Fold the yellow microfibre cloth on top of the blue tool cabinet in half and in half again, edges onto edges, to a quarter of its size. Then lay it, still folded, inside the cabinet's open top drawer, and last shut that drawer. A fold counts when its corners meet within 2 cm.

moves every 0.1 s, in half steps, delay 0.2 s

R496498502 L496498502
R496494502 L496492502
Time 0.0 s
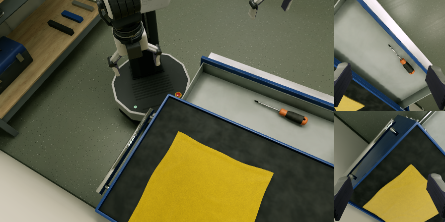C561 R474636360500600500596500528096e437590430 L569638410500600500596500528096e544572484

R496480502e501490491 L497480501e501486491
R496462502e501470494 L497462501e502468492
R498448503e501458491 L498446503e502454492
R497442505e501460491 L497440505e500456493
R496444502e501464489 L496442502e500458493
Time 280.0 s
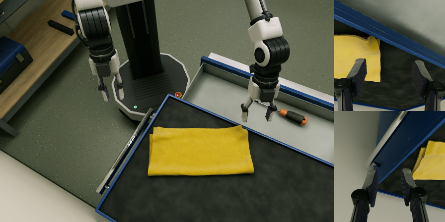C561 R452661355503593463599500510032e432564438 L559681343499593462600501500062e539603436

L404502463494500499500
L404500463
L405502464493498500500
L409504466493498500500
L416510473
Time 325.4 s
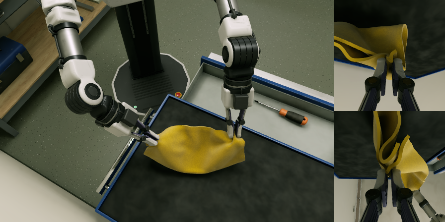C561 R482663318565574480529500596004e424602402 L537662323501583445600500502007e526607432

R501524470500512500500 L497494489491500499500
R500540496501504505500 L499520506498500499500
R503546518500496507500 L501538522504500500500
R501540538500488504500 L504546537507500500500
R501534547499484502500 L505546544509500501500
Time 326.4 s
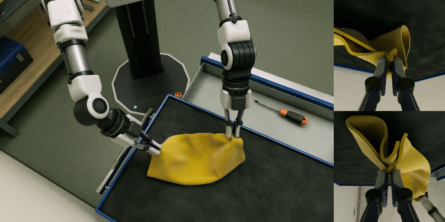C561 R483676318564574481528500596004e425609400 L538671327501583444600500502007e526603433

R503534555501500503500 L506546542513500501500
R502536549 L506550538514500499500
R503536543502500504500 L505552531514500499500
R503530532502498504500 L503544523512500500500
R501520522 L503528515509498501500
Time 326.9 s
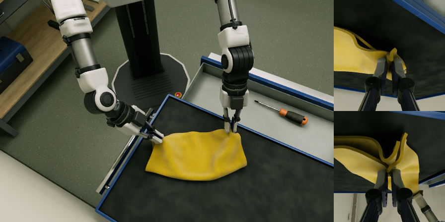C561 R483685330563575482527501596004e427601404 L540683337501588453600500502007e527602434

R499508513 L501514510
hold
hold
hold
hold
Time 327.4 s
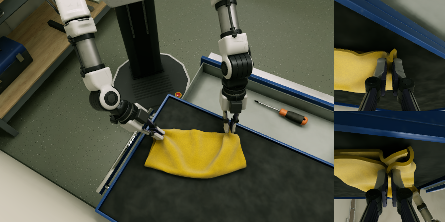C561 R484690334562576483526500597004e429601405 L541690339501591459600500503007e527606433

hold
hold
L499498502
hold
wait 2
R496498502
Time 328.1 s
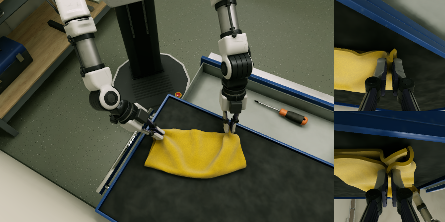C561 R484690334562576483526500597004e429601405 L541690339501591459600500503007e527606432

R492496502 L503496502
R489494503 L506496501
R489492503 L508496502
R489492503 L508498502
R487494502 L508498502
R487494502 L506498501
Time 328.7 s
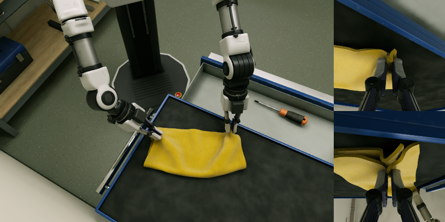C561 R482689334562576483526500597004e428600404 L542690339501591459600500503007e528606432

R487494502 L506496501
R489492503 L506496501
R489494503 L506496501
hold
hold
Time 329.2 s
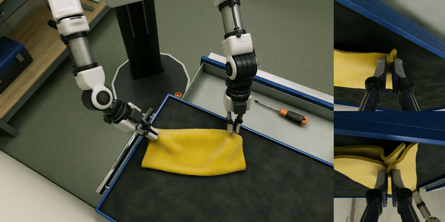C561 R479688334562576483526500597004e426599404 L543690338501591459600500503007e529607432

hold
L500498504
hold
R498498503 L501498505
R496498502 L504498505
R495498501 L505498503
R494498503 L505498503
L505498503
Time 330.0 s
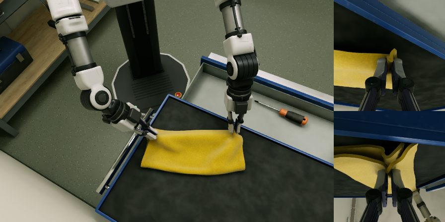C561 R478688334562576483526500597004e425599404 L544690338501591459600500503006e530607432

L504498505
hold
L502498504
hold
hold
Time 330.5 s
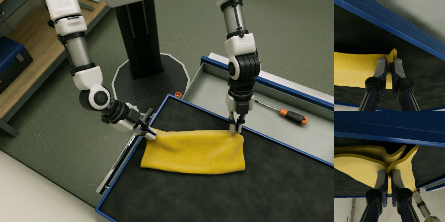C561 R478688334562576483526500597004e425599404 L545690338501591459600500503006e530608432

R505496503 L506496501
R513496501 L513496501
R524496498 L522496499
R528498495 L525498496
R524504495 L519502495
R517512494 L512508495
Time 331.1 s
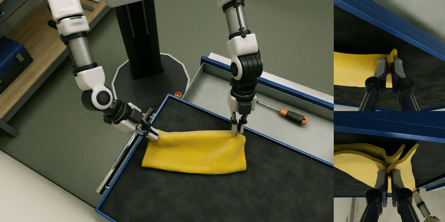C561 R480687333562576483526500597004e426600404 L547689338501591459600500503006e532609432

R507518492 L502510497
R500520493 L496510500
R496514495 L495510501
R496510500 L496506502
R497502501 L498502503
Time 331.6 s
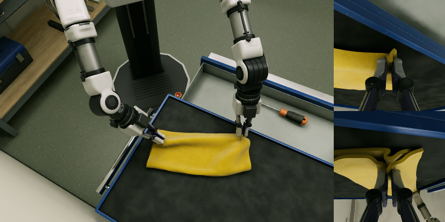C561 R484691331562577483526500597004e429605403 L550692336501591459600500503006e534613431

hold
hold
hold
R500498504500500500513 L500498504500500500511
R500498507500500500522 L502498504500500500519
R501498510 L507498504
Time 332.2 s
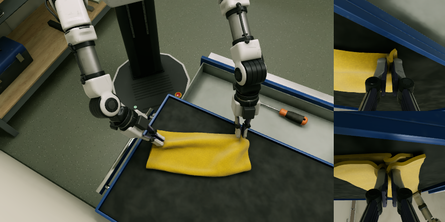C561 R484692330562576483526500597004e428606402 L550693336501591459600500503006e534614431

R502498513499500502512 L509498505500500500508
R502496513 L509496505
R502492513500500500500 L509490505
R501478510 L506472506
R500464507 L502454504
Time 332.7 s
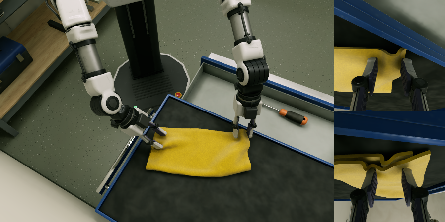C561 R484692332562577483526501596034e429605403 L551693336501591459600500503032e535615431

R499460506 L498442503
R497468505 L497446505
L498464503
L500486504
hold
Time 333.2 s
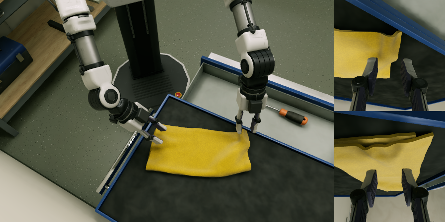C561 R485686333562577483526500596034e429600405 L552683336501591459600500503032e535610433

R499498502
hold
hold
hold
L497496505
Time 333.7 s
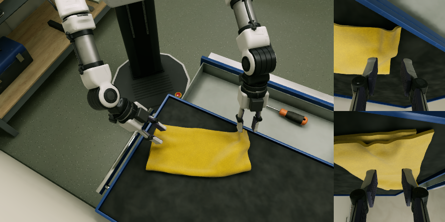C561 R484685332562577483526500597034e429600405 L552681336501591460600500503032e535609433

hold
hold
hold
R497500514497496505496
R494504527496492511489
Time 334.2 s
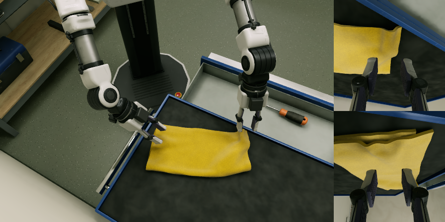C561 R484685332562577483526500597034e429600405 L552681336501591459600500503032e535608433

R493506540495488518500
R494510547493486521500
R496516546495488518500
R499522541496492511500
R501520531
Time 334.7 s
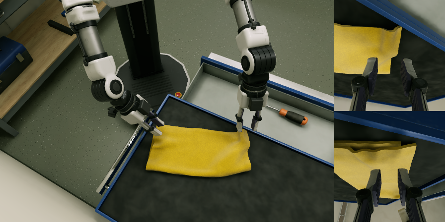C561 R483687340554583484518507598023e431595409 L552681336501591460600500503032e535608433

R500516521
R499508511
R499502506
hold
hold
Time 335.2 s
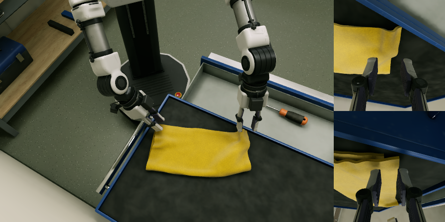C561 R483691345551584484515509598023e435594411 L552681336501591460600500503032e535609433

R498500503
R499506502
R498510499
R498510499
R498510499
R499510502
R498510503
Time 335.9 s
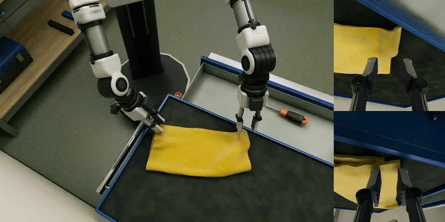C561 R483693344551584484515509598023e434595410 L552681336501591459600500503032e535608433

R498510503500500500497
R498512503
R498514503
R498498503
hold
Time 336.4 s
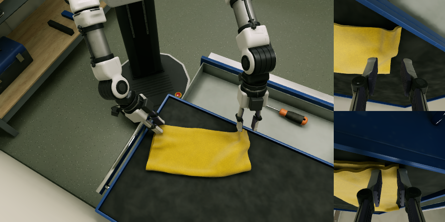C561 R483695344551584484515509598021e435597409 L552681336501591459600500503032e535608433

hold
hold
hold
R500500504
R501500503500500500495
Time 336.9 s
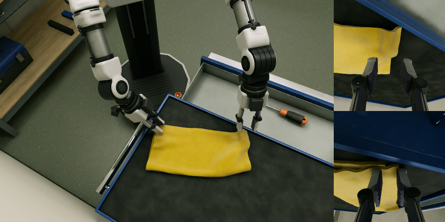C561 R483695344551584484515509598020e434596409 L552681336501591460600500503032e535609433

R500500500
R497502498500500500491
R498502496
R498502496500500500495
R499502495500500500495
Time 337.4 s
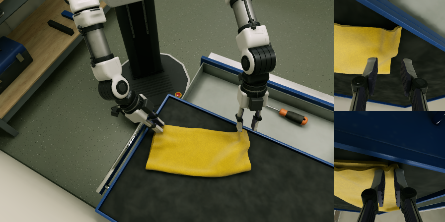C561 R483695344551584484515509598010e434597409 L552681336501591459600500503032e535609433

R498504496
R498504496
hold
R497504501500500500490
hold
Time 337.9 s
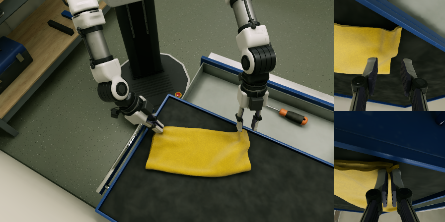C561 R483695342551584484515509598004e434598408 L552681336501591459600500503032e535609433

hold
R498496499
R498486496
R497474494
R497462494
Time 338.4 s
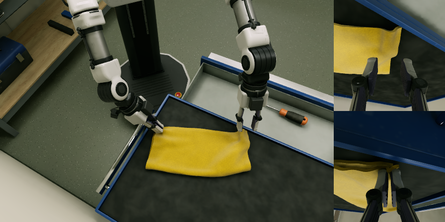C561 R483695342551584485515509598003e434598408 L552681336501591459600500503032e535609433

R499456495
R499454495
R499462495
R498474496
R498486499
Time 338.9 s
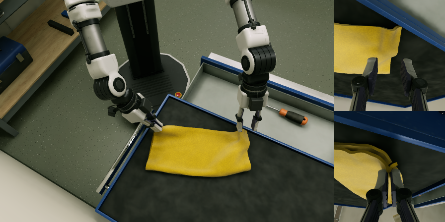C561 R483686340551584484515509598003e432594410 L552681336501591459600500503032e535608433

R497492501
hold
hold
hold
R497500501 L495502509496500500503
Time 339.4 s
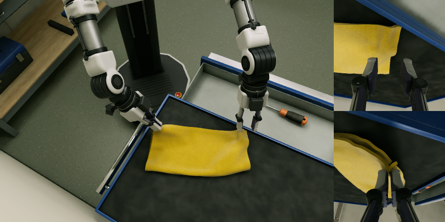C561 R482683339551584485515509598003e432593410 L552681336501591460600500503032e535608433

R494500499 L494504515489500499505
R489502496 L490508522484498500500
R484502496 L487508527479498500503
R485506494 L484512528479498500500
R485506494 L486514524478500499500
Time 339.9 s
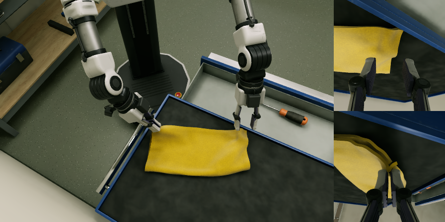C561 R481683338551584485515509598003e431593410 L551682338501588452600500504039e534603435

R486508492 L489516519479500500500
R486508492 L491514516481500501500
R490508494 L492514514484500500500
R491506495 L492512514487500499500
R495504497 L497508514489500499500
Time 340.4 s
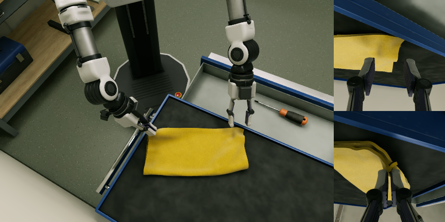C561 R478685336551584485515509599003e428595407 L548686342502578438600501504040e532595438

R496502500 L499504511494500499500
L499502509
hold
hold
hold
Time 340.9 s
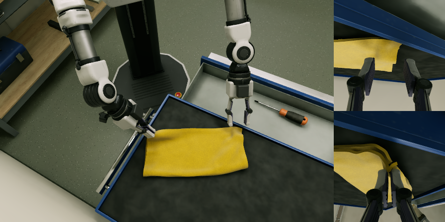C561 R477687335551584485515509598003e428597406 L548688344503574433600500504040e531594438

hold
hold
L498504508
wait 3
R495498497 L493498505500498500500
R488500489 L486498504503498499497
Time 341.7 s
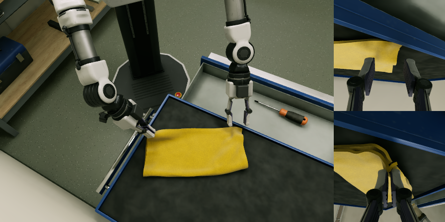C561 R477686335551584485515509598003e428597406 L547688344503574433600500504040e531595438

R481502480 L480498502503496499500
R476504477 L477500500503496499500
R477502475 L475498499502496501500
R477504475 L477498500504496500497
R478502474 L478498501504496500500
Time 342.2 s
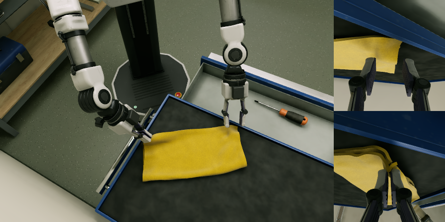C561 R473687330551584485515509599003e425599404 L544688343504576435600500507037e528595438

R477504475 L478498501504496500500
R477504475 L477498500503496502500
R479504476 L477498500502496501500
R481502480 L482498503502496501500
R486500488 L489498503503498499497
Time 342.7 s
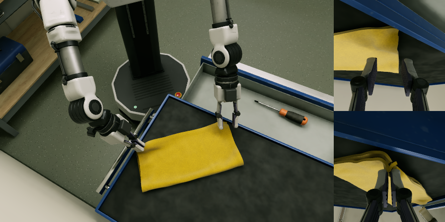C561 R468689323551584485515509599003e421605400 L538687341506578438599500510034e523595437

L495498504
L499500506500500500500
hold
R501496503
L500498504
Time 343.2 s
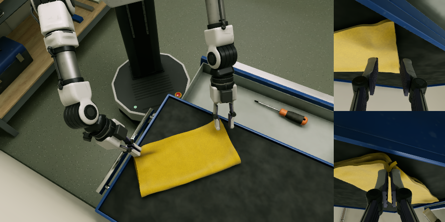C561 R466689320551584485515509598003e419609398 L536688341508579439599499512031e520596436

hold
hold
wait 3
R502498504 L502496504
hold
hold
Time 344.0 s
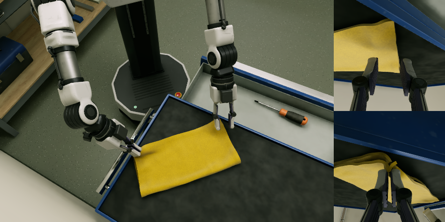C561 R466689320551584485515509598003e419609398 L536687341507579439599500512031e520596436

hold
hold
R495496504 L495500509502498501500
R489494503 L487500511503494502500
R483492502 L479502513508490502500
R479492500 L475502516508488502497
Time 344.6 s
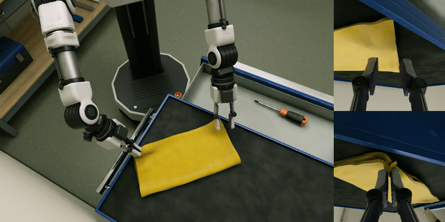C561 R466689320551584485515509598003e419609398 L536687341508579439599500512031e520595436

R478492499 L475502516510486503500
R479492500 L473502515510486503500
R480490502 L473502515510486503500
R480490502 L473502515510486503500
R478490501 L476500514510486503500
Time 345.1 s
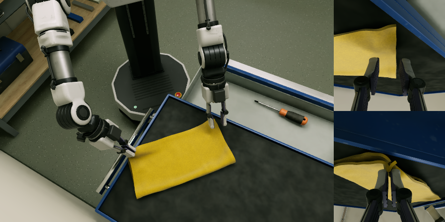C561 R461687319551584484515509598003e416608398 L530688344512583446598501522028e514595436

R479492500 L476500514510486503500
R484492500 L481502512508490502497
R490494501 L488500509506492501500
L494500506
hold
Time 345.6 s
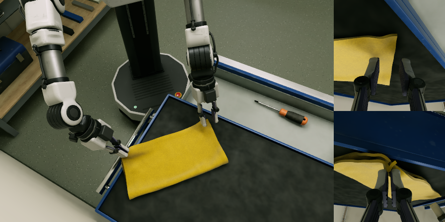C561 R456686318551584485515509598003e413606398 L524689346516588454594501534026e508596437

hold
hold
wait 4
L502498501
hold
hold
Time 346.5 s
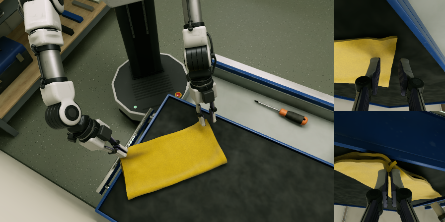C561 R456686318551584485515509598003e413606398 L523689347516588456594500535025e507596436

hold
L500498504500500500503
L499500506
hold
hold
hold
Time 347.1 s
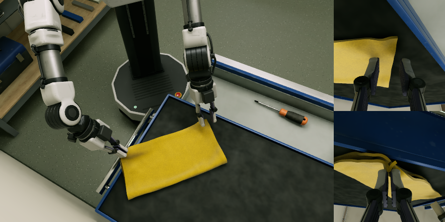C561 R456686318551584485515509598003e413606398 L523689347516588456594500535028e507596436

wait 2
L498500503500504500500
L494502506503510502500
L492504509507514504500
L492506509508516502500
L491506508508516502500
L491506508508516502500
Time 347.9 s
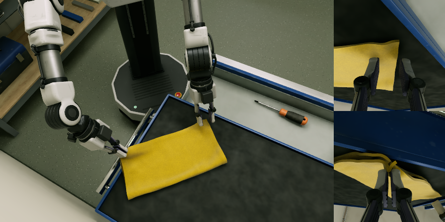C561 R456686318551584485515509598003e413606398 L522690347512590458596500529028e507596436

L494506506505512503500
L500510504
L502510504
L502510504
L500510504
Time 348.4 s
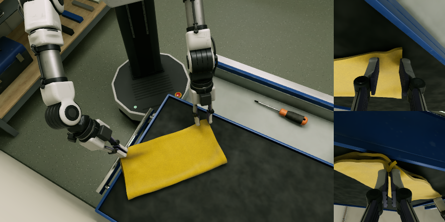C561 R456686318551584485515509598003e413606398 L520693348507592461598500519028e509598435

L500512504
L500512504
L501512503
L501510503
L501498503
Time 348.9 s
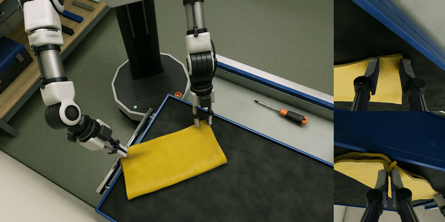C561 R456686318551584485515509598003e413606398 L520695348507592461598501520028e509600435

hold
hold
hold
hold
hold
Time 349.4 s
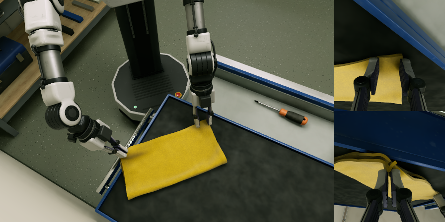C561 R456686318551584485515509598003e413606398 L520695348507592461598501520028e509600434

L502500504500500500490
L502500504500500500490
L502500504500500500490
hold
L501500503500500500492
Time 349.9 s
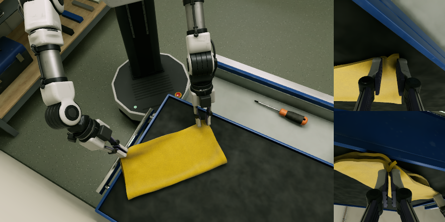C561 R456686318551584485515509598003e413606398 L520695348507592461598500520019e509600434

hold
L501502503
hold
L502502504500500500495
L502502504500500500495
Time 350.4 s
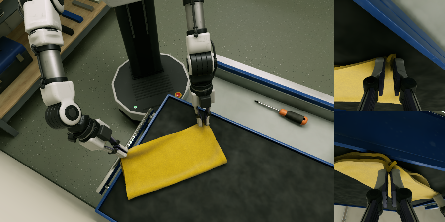C561 R456686318551584485515509598003e413606398 L520695348507592461598500520011e509600434

hold
hold
hold
L501502503500500500490
hold
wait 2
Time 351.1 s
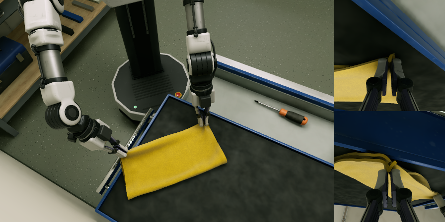C561 R456686318551584485515509598003e413606398 L520696348507592461598500520004e509600434

hold
L503492502
L504480498
L506468494
L506460494
L506456494
L506456494
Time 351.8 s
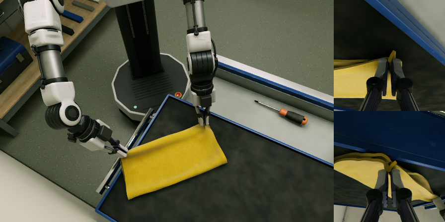C561 R456686318551584485515509598003e413606398 L521693347507592461598500520004e510599435

L505466496
L504476498
L503488499
hold
hold
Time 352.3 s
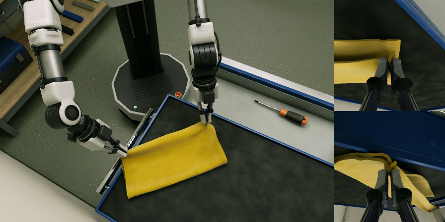C561 R456686318551584485515509598003e413606398 L522684345507592461598500520004e510596436

L501498505
hold
L500502504
L499512506
L498522508
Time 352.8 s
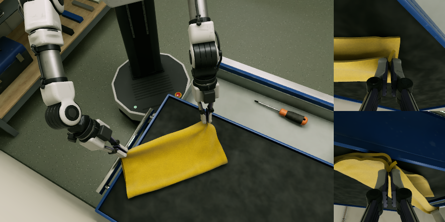C561 R456686318551584485515509598003e413606398 L522683345507592461598500520004e510596436

R500500504 L499530511
R504500505 L502530513
R513502505 L510526510
R523502504 L520516509
R529502505 L527508506
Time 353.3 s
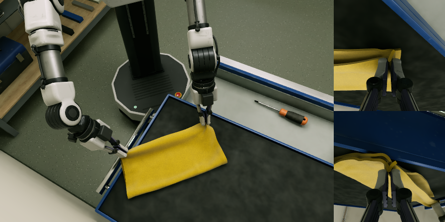C561 R456686318551584485515509598003e413606398 L521690346507592461598500520004e510598435

R531504506 L529500505
R529504505 L529498505
R525508505 L527496506
R520510505 L520494505
R516514504 L516492504
